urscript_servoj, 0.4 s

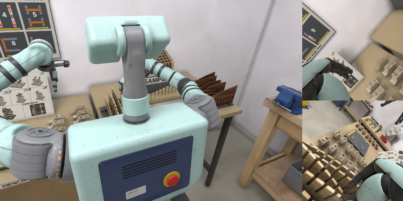R joints 74 44 -41 72 130 -100 -20, 574 -127 141, 0 0 -100, 1 100 0, 5, tips 13 26 105, 13 52 105, 5 37 62. L joints 82 65 -43 110 105 -113 94, 537 203 263, 0 0 -100, -100 0 0, 81, tips 13 10 103, 18 -89 104, 3 -89 105. Torso joints 230. Base. Camera -317 132 658, 77 -36 -52, -40 -92 4
servoj([1.2867, 0.7603, -0.7127, 1.2592, 2.2655, -1.7478, -0.3559]) # right
rq_move(238) # right
set_thumb([0.013, 0.026, 0.105]) # right
set_index([0.013, 0.052, 0.105]) # right
set_middle([0.005, 0.037, 0.062]) # right
servoj([1.4264, 1.1429, -0.7454, 1.9139, 1.8304, -1.9803, 1.6470]) # left
rq_move(0) # left
set_thumb([0.013, 0.010, 0.103]) # left
set_index([0.018, -0.089, 0.104]) # left
set_middle([0.003, -0.089, 0.105]) # left
set_torso([0.230])
set_base([0.000, 0.000, 0.0000])

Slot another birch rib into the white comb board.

servoj([1.2823, 0.7552, -0.7121, 1.2493, 2.2667, -1.7517, -0.3710]) # right
rq_move(239) # right
set_index([0.013, 0.052, 0.106]) # right
